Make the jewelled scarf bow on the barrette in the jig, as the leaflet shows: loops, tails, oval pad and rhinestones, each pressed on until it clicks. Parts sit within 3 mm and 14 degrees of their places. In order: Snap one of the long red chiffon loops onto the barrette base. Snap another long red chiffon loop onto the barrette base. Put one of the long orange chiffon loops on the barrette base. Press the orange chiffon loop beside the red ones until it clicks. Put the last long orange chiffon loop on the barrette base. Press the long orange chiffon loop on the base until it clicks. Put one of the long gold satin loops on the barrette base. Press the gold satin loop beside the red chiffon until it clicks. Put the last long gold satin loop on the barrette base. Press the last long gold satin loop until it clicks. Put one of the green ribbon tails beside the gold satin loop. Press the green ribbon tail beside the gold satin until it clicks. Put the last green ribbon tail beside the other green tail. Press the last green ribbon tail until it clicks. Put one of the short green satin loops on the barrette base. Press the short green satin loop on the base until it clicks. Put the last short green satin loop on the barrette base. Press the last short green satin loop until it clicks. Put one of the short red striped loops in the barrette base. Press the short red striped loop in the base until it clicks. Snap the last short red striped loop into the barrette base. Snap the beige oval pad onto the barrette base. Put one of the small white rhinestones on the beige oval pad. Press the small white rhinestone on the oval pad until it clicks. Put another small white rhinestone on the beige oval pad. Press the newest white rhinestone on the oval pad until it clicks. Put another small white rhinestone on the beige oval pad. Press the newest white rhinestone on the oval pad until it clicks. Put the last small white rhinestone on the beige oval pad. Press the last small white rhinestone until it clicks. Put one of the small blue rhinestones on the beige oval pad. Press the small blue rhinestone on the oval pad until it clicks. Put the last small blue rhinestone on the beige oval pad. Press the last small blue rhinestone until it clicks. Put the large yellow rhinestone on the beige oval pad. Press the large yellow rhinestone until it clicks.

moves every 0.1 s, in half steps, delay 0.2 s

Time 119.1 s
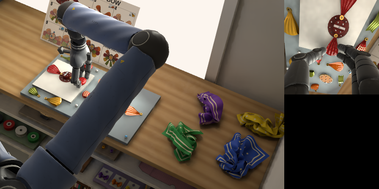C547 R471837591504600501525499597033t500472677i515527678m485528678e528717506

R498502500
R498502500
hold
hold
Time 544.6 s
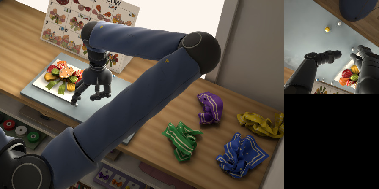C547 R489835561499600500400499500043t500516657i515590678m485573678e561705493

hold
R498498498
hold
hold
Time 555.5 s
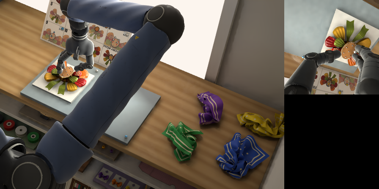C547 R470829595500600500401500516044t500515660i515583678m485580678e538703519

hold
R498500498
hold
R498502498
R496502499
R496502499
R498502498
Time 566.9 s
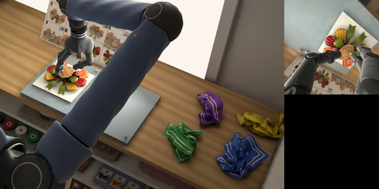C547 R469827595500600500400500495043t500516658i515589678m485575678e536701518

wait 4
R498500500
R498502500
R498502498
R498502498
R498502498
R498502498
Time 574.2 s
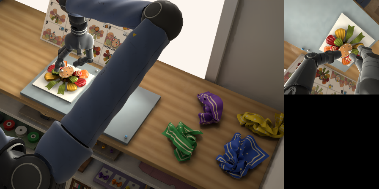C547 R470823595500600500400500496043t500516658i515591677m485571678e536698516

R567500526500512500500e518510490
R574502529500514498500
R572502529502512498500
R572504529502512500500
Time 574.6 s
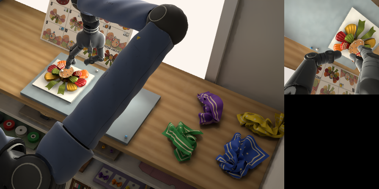C547 R484823601499600500400499504043t500516658i515591677m485571678e540700514

R572508531500512500500
R566522528500512498500
R554536523502510498500e510526510
R534546515
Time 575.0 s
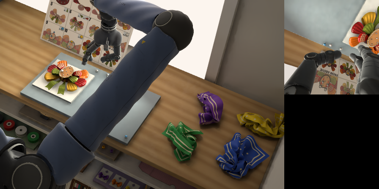C547 R500826607499600500401499513043t500516658i515591677m485571678e544705513

R513546505
R502536502
R500520500
R498508498
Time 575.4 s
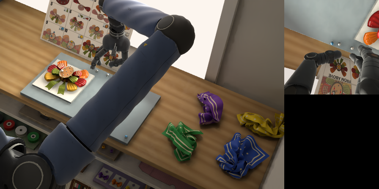C547 R505836610500600500401500515043t500516658i515591677m485571678e546710515

hold
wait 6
R498498498
R497500497
R497502497
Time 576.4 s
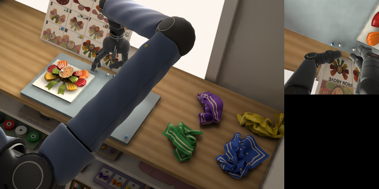C547 R505837610500600501401500515043t500516658i515591677m485571678e547711515

R497504497
R497506497
R498508498
R496506499
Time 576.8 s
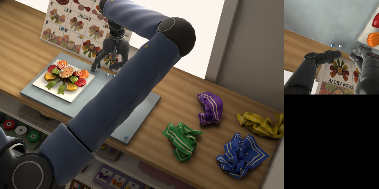C547 R505839609500600501401500515043t500516658i515591677m485571678e547712516

R496506499
hold
R498500498
hold
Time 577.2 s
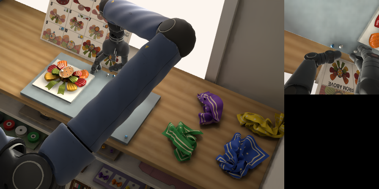C547 R505841609500600501401500515043t500516658i515591677m485571678e547713516

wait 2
Rm500499500
hold
Rm500498500
hold
Rm500498501
Rm500499501
hold
Ri500498500m500506501
Rm500507500
R496500499i500497500m500509499
Ri500496500m500511498
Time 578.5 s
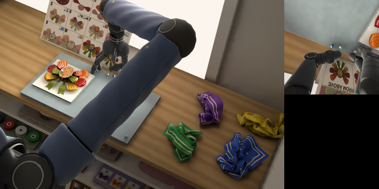C547 R505840609499600501401499515042t500516658i515590677m485572679e548713516

Ri500496500m500512497
Ri500495500m500508498
Ri500495500m500499500
Rm500496501
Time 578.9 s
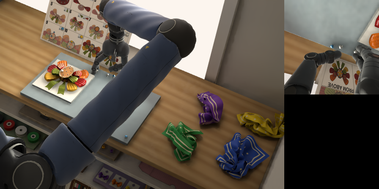C547 R505841609500600501401500515046t500516658i515585678m485584677e547713516

Rm500495501
Rm500497501
hold
hold
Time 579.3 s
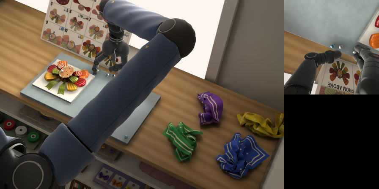C547 R505841609500600501401500515043t500516658i515581678m485582677e547713516

hold
R498496498
hold
R498492500
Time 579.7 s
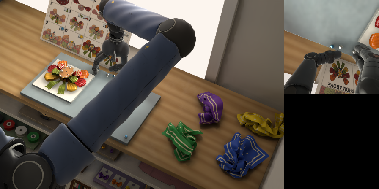C547 R505841609500600501401500515042t500516658i515581678m485581678e547713516

R498490500
R498490498
R498492498
R498492500
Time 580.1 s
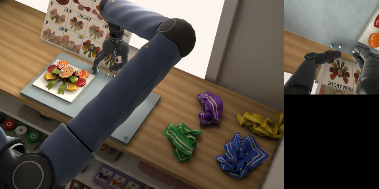C547 R505840609500600501401500515042t500516658i515581678m485581678e547712516

R498492500
hold
hold
hold
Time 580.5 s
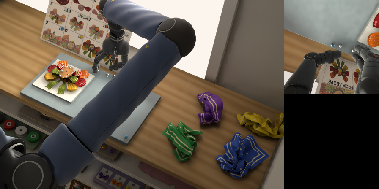C547 R505839609500600501401500515042t500516658i515581678m485581678e547712516

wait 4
Ri500500502m500493500
hold
Ri500501501m500493500
Ri500505500m500497500
Ri500506499
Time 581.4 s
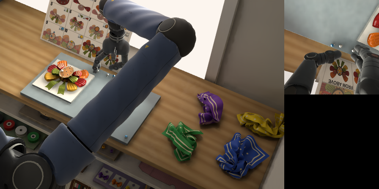C547 R505839609500600501401500515039t500516658i515581679m485573678e547712516

Ri500506499
Ri500506499
Ri500506499
Ri500504499
hold
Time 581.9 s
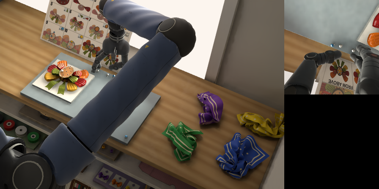C547 R505839609500600501401500515043t500516657i515590678m485573678e547712516

hold
R502498498
R503498497
R505498497
R503500497
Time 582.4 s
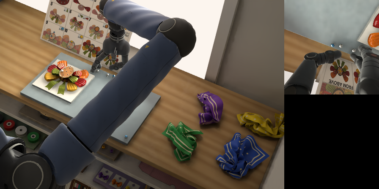C547 R506839609500600501401500515044t500516658i515593677m485573678e548712515

R502502498
R500504498e497502505
R500504498
R498502498
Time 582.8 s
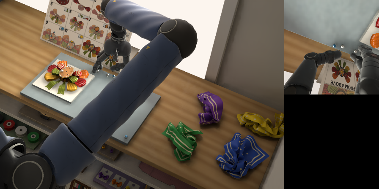C547 R507840609500600501401500515044t500516658i515593677m485573678e548712515

R498502498
hold
hold
R498498498
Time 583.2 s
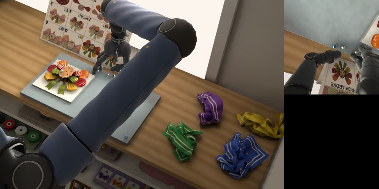C547 R507841609500600501401500515044t500516658i515593677m485573678e548712515

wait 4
Rm500499501
hold
hold
Ri500496501m500506500
Rm500507500
Rm500509499
Ri500499500
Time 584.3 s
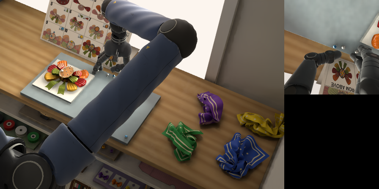C547 R507841608500600501401499515045t500516658i515590678m485577679e548712515

Rm500504499
Rm500501499
Ri500499500m500499500
Rm500497500
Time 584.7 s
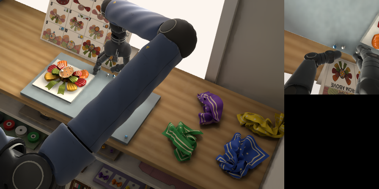C547 R507841608500600501401500515047t500516658i515589678m485581678e548712515

Rm500496500
Rm500495501
Ri500501500m500497501
Rm500501500
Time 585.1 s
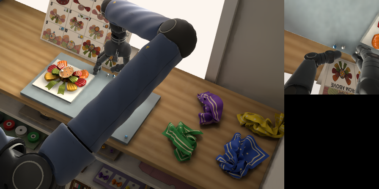C547 R507841608500600501401500515044t500516658i515588678m485577678e548712515

Rm500503500
Rm500504500
hold
Rm500501500
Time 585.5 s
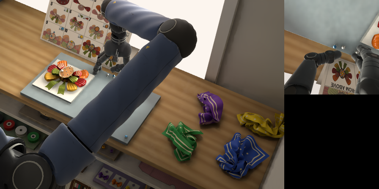C547 R507841608500600501401500515046t500516658i515589678m485579678e548712515

Rm500499500
hold
hold
hold
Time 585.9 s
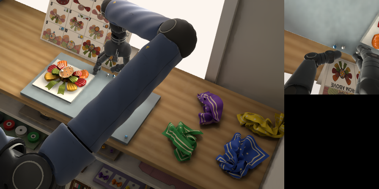C547 R507841608500600501401500515046t500516658i515589678m485580678e548712515

hold
Ri500498499
hold
Ri500498500
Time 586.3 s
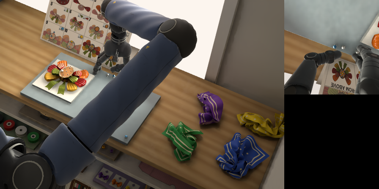C547 R507841608500600501401500515045t500516658i515588678m485579678e548712515

Ri500495500
Rm500501500
Ri500495500
Ri500495500m500501499
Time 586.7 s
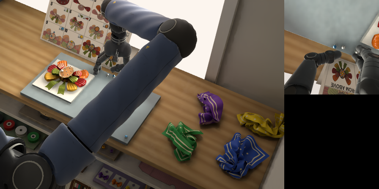C547 R507841608500600501401500515043t500516658i515583678m485579678e548712515

Ri500494500
Ri500495500
Ri500498501
Ri500503501m500500501
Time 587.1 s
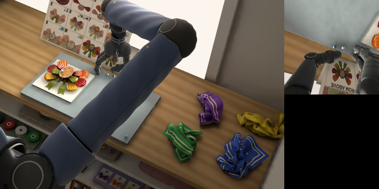C547 R507841608500600501401500515040t500516658i515577678m485580678e548712515

hold
hold
hold
hold
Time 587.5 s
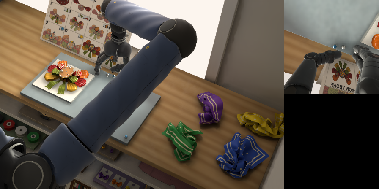C547 R507841608500600501401500515041t500516657i515579679m485581678e548712515

hold
hold
hold
R498496498
R498494498
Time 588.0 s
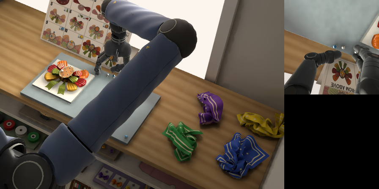C547 R507841608500600501401500515041t500516658i515579679m485580678e548712515

R496492501
R496490501
R498488498
R498486498
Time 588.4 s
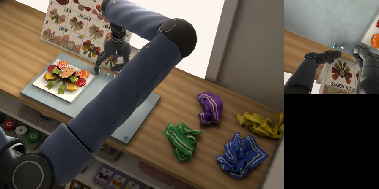C547 R506840609500600501401500515041t500516658i515579679m485580678e548712515

R498488498
R498492500
hold
R498496498
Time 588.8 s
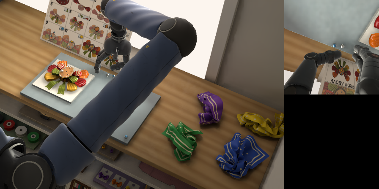C547 R507838609500600501401500515041t500516658i515579679m485580678e548711514

hold
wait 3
R498486498
R495472497
R488454494
